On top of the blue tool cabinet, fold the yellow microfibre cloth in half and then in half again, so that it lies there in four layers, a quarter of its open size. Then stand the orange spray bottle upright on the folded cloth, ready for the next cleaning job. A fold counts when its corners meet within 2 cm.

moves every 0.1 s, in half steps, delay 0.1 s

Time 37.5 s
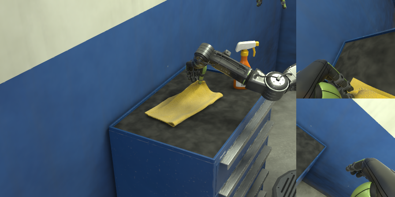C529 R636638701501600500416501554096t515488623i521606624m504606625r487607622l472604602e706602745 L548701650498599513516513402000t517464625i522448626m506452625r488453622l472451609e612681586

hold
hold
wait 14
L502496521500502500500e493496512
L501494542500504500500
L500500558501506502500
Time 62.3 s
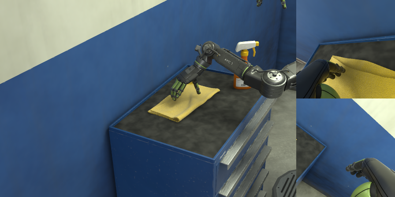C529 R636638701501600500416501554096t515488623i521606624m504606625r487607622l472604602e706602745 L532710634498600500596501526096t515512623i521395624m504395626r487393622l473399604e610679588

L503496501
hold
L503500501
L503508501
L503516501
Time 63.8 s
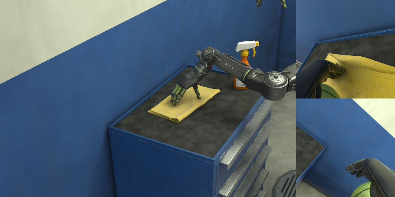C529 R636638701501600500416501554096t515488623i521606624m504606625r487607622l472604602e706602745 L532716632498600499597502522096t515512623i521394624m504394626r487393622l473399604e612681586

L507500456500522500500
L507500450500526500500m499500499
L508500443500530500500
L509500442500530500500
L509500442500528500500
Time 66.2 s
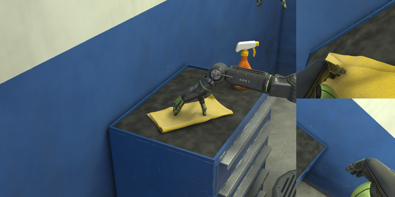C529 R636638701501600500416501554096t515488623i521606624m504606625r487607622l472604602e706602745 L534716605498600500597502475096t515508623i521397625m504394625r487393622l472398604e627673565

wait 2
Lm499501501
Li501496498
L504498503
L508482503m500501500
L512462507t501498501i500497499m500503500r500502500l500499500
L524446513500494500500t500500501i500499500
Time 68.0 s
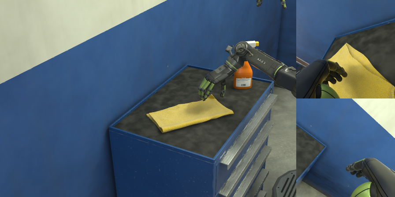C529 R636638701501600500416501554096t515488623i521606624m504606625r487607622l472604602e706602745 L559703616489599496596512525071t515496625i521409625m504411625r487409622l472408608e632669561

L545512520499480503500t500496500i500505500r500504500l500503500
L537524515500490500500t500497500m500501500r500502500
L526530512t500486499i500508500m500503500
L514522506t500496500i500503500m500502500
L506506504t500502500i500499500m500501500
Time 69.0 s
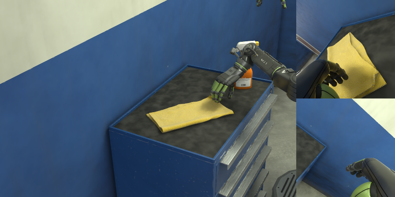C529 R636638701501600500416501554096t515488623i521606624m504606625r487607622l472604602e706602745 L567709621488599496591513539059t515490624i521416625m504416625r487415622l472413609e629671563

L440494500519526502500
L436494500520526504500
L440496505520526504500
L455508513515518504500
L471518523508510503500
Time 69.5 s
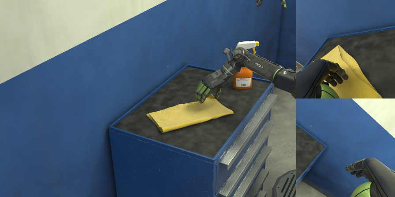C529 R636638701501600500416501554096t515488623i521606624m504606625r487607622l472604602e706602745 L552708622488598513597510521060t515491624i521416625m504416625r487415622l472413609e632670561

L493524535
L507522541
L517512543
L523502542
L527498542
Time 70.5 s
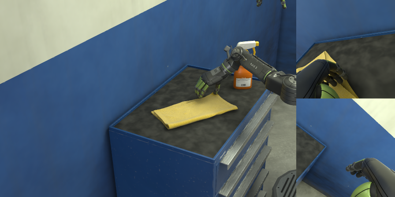C529 R636638701501600500416501554096t515488623i521606624m504606625r487607622l472604602e706602745 L555711639487598517598510517060t515491624i521416625m504416625r487415622l472413609e624676568

L526472445486476498500
L529490441481472498500
L529498446479472499500
L530502452481474498500
L530508465487482497500
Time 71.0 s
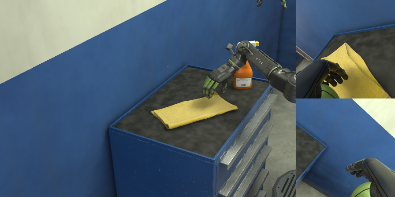C529 R636638701501600500416501554096t515488623i521606624m504606625r487607622l472604602e706602745 L562706625486599501593513536060t515491624i521416625m504416625r487415622l472413609e627674566

L528512480
L518508491497498499500
hold
L503498501
hold
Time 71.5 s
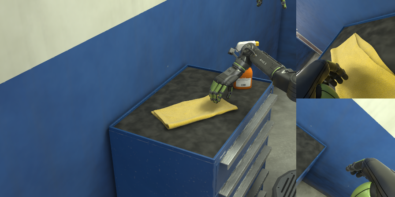C529 R636638701501600500416501554096t515488623i521606624m504606625r487607622l472604602e706602745 L567708619487599494590514542060t515491624i521416625m504416625r487415622l472413609e629672564

L499496503
L488498512507506501500
L474498524514512502500
L460498533520516504500
L452500539522518505500
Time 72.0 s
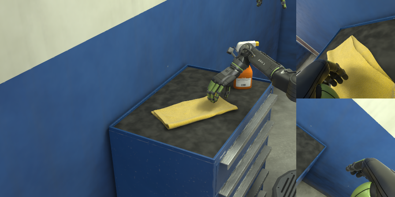C529 R636638701501600500416501554096t515488623i521606624m504606625r487607622l472604602e706602745 L563709622487599500591512539060t515491624i521416625m504416625r487415622l472413609e628673564

L458502541521518503500e492500506
L468504543519514502500
L485506541510508502500
L498510541
L510508538501500502500
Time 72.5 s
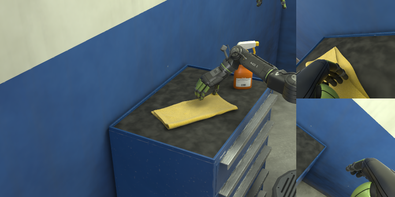C529 R636638701501600500416501554096t515488623i521606624m504606625r487607622l472604602e706602745 L553710633487598517596508528060t515491624i521416625m504416625r487415622l472413609e625675567

L514504533
L516506528
L513508522
L511512513
L507510505
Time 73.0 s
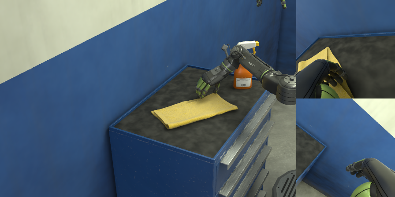C529 R636638701501600500416501554096t515488623i521606624m504606625r487607622l472604602e706602745 L556713641486597518596509528060t515491624i521416625m504416625r487415622l472413609e621678572

L504506503
L504498503
L503484501
L503468501
L504456494
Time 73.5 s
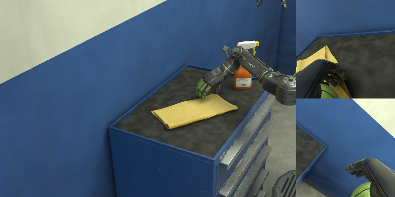C529 R636638701501600500416501554096t515488623i521606624m504606625r487607622l472604602e706602745 L556714642486597518596508528059t515490624i521416625m504416625r487415622l472413609e621679572

L505454484
L513472467496492500500
L520492455493484499500
L527502451491480500500
L532504455488476499500
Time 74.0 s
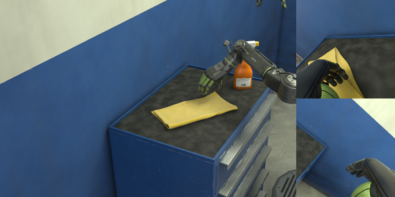C529 R636638701501600500416501554096t515488623i521606624m504606625r487607622l472604602e706602745 L558706635485598514594509534060t515491624i521416625m504416625r487415622l472413609e623675569

L533504464487474500500
L532502471487476500500
L527500482490480498500
L521500488492482497500
hold
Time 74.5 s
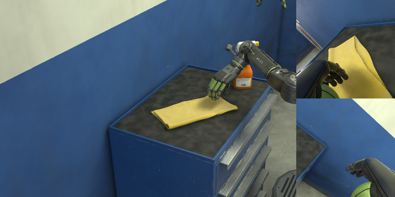C529 R636638701501600500416501554096t515488623i521606624m504606625r487607622l472604602e706602745 L566708625484599500584513553060t515491624i521416625m504416625r487415622l472413609e624675569

L506498499
hold
hold
L503500501
L506512504498500501500
L512526505
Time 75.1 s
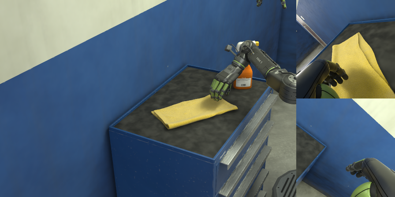C529 R636638701501600500416501554096t515488623i521606624m504606625r487607622l472604602e706602745 L567708625485599498582513555060t515491624i521416625m504416625r487415622l472413609e624676569

L512532505
L511530504
L508520503
L505510502
L503506501
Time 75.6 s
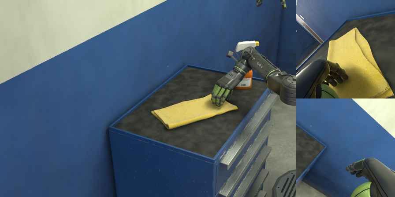C529 R636638701501600500416501554096t515488623i521606624m504606625r487607622l472604602e706602745 L569716626484599498582514555059t515490624i521416625m504416625r487415622l472413609e624677569

hold
hold
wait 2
L503504501498502501500t500501500
Lt500495500i500505500m500505500r500505500l500506500
L503506501
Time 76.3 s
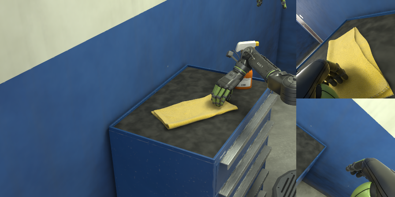C529 R636638701501600500416501554096t515488623i521606624m504606625r487607622l472604602e706602745 L569716626485599499583513555059t515490624i521416625m504416625r487415622l472413609e624677568

Lt500495500i500505500m500505500r500505500l500505500
Lt500495500i500505500m500505500r500505500l500505500
Lt500495500i500505500m500505500r500505500l500505500
Li500505500m500505500r500506500l500505500
Lt500499500i500505500m500505500r500506500l500505500
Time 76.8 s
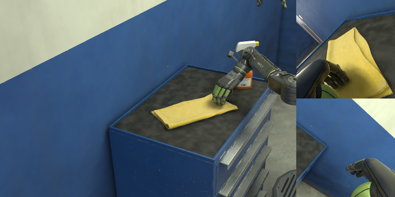C529 R636638701501600500416501554096t515488623i521606624m504606625r487607622l472604602e706602745 L569716626485599499583513554050t515488624i521424625m504424625r487423622l472423609e624677568

Li500505500m500505500r500506500l500505500
Li500505500m500505500r500506500l500505500
Lt500499500i500505500m500505500r500506500l500505500
Li500505500m500505500r500506500l500505500
Li500505500m500505500r500506500l500505500
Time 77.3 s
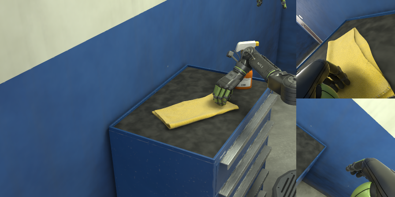C529 R636638701501600500416501554096t515488623i521606624m504606625r487607622l472604602e706602745 L569716626485599499583513554043t515489624i521432625m504431625r487433622l472431609e624677568

Li500505500m500505500r500506499l500505500
Li500506500m500505500r500506499l500505500
Li500506500m500506500r500506500l500505500
Li500506500m500506500r500505500l500505500
Li500506500m500506500r500505500l500505500
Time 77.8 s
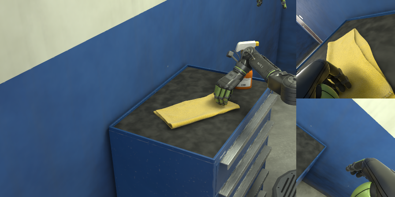C529 R636638701501600500416501554096t515488623i521606624m504606625r487607622l472604602e706602745 L569716626485599498583514554036t515489624i521439626m504438626r487441622l472438609e624677568

Li500506499m500506499r500506500l501505500
Li500507499m500506499r500505500l501505500
L503506501498500501500i500506499m500506499r500505500l500505500
Li500505500m500505500r500505500l500505500
Li500504499m500505500l500505500
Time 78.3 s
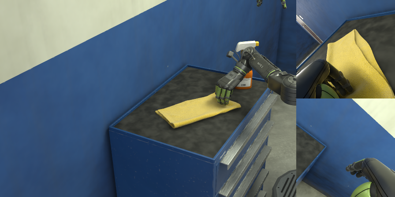C529 R636638701501600500416501554096t515488623i521606624m504606625r487607622l472604602e706602745 L569716626484599498583514554027t515490624i521448625m504447625r487449622l472446609e624677568

Li500504499m500505500
Lt500485499i499503499m501502499
Lt502469495i499510496m501504497
Lt504456488i498517491m501508495
Lt504461485i497519489m501511495
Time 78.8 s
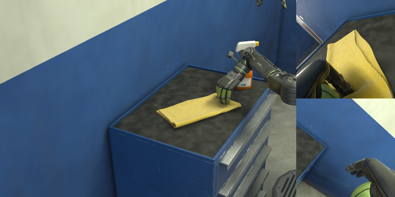C529 R636638701501600500416501554096t515488623i521606624m504606625r487607622l472604602e706602745 L569716626484599498583514554009t515477623i521454624m504452624r487454622l472451609e624677568

Lt504464485m501511496
L503504501
Lt504464484
L503506501t504463484
L503508501i497520489
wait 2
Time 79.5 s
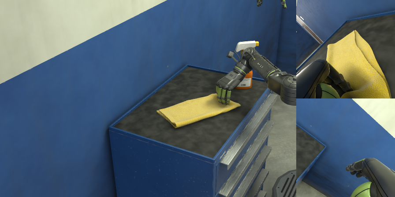C529 R636638701501600500416501554096t515488623i521606624m504606625r487607622l472604602e706602745 L569716626484599498583515554002t515471623i521453625m503454624r487454621l472451609e624677569

L503510501
hold
hold
L503512501
hold
L503512501
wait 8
L496494497
L488472493
L471442487498500501500
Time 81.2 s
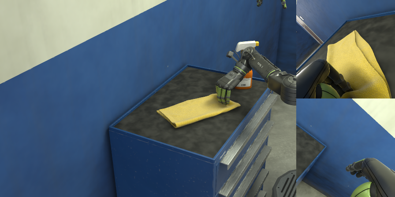C529 R636638701501600500416501554096t515488623i521606624m504606625r487607622l472604602e706602745 L568715625484599498583515554002t515470623i521453625m503454625r487454622l472451609e624677569

L461420484
L445418478496498502500
L431432474494498501500
L419454466494498501500m502510494
L410474462495498503500
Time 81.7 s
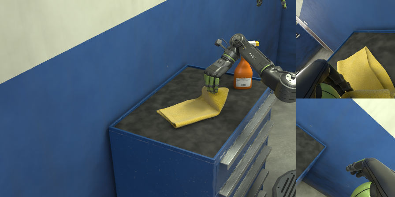C529 R636638701501600500416501554096t515488623i521606624m504606625r487607622l472604602e706602745 L551697618485599494582516554002t515470623i521452625m503454625r487453622l472451609e620676573

L406496459493498504500
L410512462493498504500
L418526465495498503500
L430536467495500503500t504464484
L447544473
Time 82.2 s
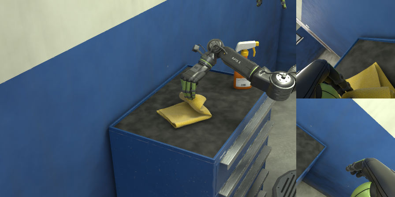C529 R636638701501600500416501554096t515488623i521606624m504606625r487607622l472604602e706602745 L529700609485598489581519555002t515470623i521452625m504454625r487453622l472451609e615678580

L463546480
L478544486e496510506
L487536491e497506504
L496520495e500502500
hold
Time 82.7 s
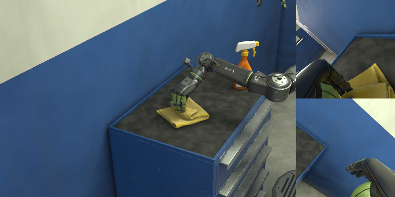C529 R636638701501600500416501554096t515488623i521606624m504606625r487607622l472604602e706602745 L520711604484598488581520554002t515470623i521452625m504454625r487453622l472451609e614681583

hold
hold
L501484497500494500500
L498470496500488500500
L495476494500488500500
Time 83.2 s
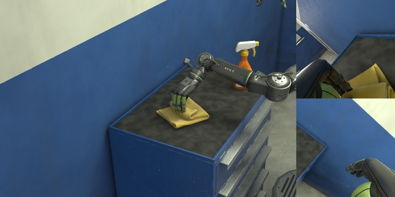C529 R636638701501600500416501554096t515488623i521606624m504606625r487607622l472604602e706602745 L520710604484598488580520557002t515470623i521452625m504454625r487453622l472451609e613681583

L494490492500490500500
L496508491
L500518496499498503500
L502514499
hold
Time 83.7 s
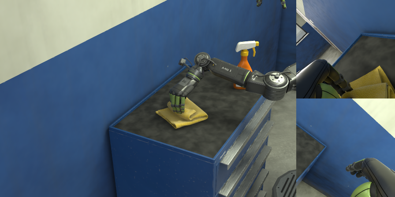C529 R636638701501600500416501554096t515488623i521606624m504606625r487607622l472604602e706602745 L519711602484598487576521561002t515470623i521452625m504454625r487453622l472451609e612681586

L503498501
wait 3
Lt504465485i497521489
Lt503472490i498512494m501503497r500495500l499495501
Lt501490498i500493500m500489500r500490500l499488501
Lt500501500i500484500m500484500r500479502l499481501
Lt499505501i499483501m500487500r500485501l501487499
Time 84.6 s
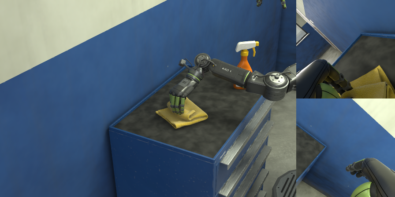C529 R636638701501600500416501554096t515488623i521606624m504606625r487607622l472604602e706602745 L519711602484598487576521561004t516468623i522449625m504449625r487449622l472446610e612681586

Lt500508501i498486499m501487500r500492499l501494499
Lt500505501i499494500m500494500r500498498l501497499
Lt500501500i500500499m500498500r500499499
Li501502500
Lt500499500
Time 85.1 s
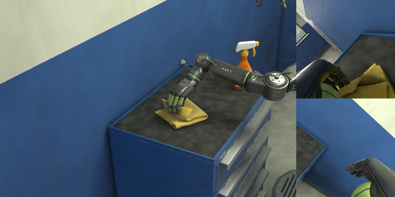C529 R636638701501600500416501554096t515488623i521606624m504606625r487607622l472604602e706602745 L518711602484598487576521561026t515474624i521432625m504433625r487434621l472432609e612681586

Lt500499500i500499500r500503500l500503500
Lt501494499i500501500m500501500r500504500l500504500
Lt501490498i499503499m500502499
Lt501490498i500504499
L499496498t500496499r500501500l500501500
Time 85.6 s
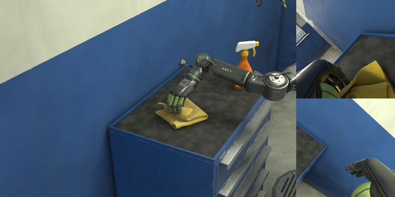C529 R636638701501600500416501554096t515488623i521606624m504606625r487607622l472604602e706602745 L519711602484598487576521561019t516468623i521434625m504434625r487437621l472435609e612681586

L484496490t500501500i500500501m500501500r500501500l500501500
L469494482t499503501l500502500
L459494476t499503501i500499501m500500501r500501500
L453492472500500500500r500502500
L450488471l500501500
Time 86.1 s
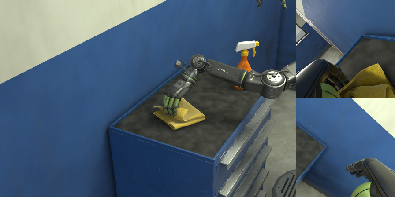C529 R636638701501600500416501554096t515488623i521606624m504606625r487607622l472604602e706602745 L512711599484598487576520561016t515467623i521435625m504436625r487438621l472437609e610680590

L456476475m500501500
L477450485t500501501
L492430493
L499436498t500505501i500499500m500498500r500493500l500493500
L502454499t500504500
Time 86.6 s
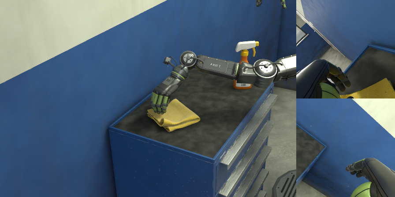C529 R636638701501600500416501554096t515488623i521606624m504606625r487607622l472604602e706602745 L503702593485598487576520561018t515469624i521435625m504436625r487440621l472438609e604673602

L502476499m500498500
Lm500499500
hold
hold
hold
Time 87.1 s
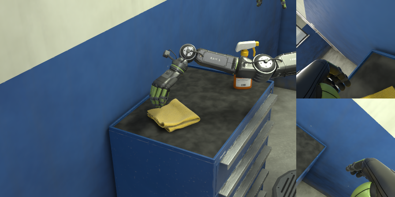C529 R636638701501600500416501554096t515488623i521606624m504606625r487607622l472604602e706602745 L502697593484598487576520561023t515472624i521434625m504434625r487433621l472431609e604670604

L507496501
hold
hold
hold
L507498496500506500500t500503500i500497500m500497500r500497500l500497500
L510500488501512497500t500506500i500494500m500494500r500494500l500495500
